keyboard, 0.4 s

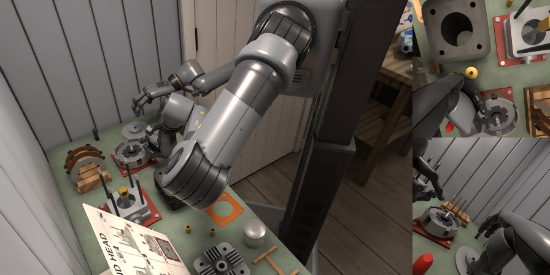R -222 654 876, -45 87 -20, -79 -50 -35, 64, tips 17 6 124, 27 86 125, 6 87 125, -13 40 67. L -201 664 703, -79 48 39, -43 -88 20, 0, tips 13 -20 123, 23 -36 111, 6 -30 100, -14 -43 57. Base. Camera 743, -1 66 75, 100 2 0

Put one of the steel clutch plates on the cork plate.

L> a7 f10 s6 k2 l4 index 0 1 -4 middle 0 0 -3
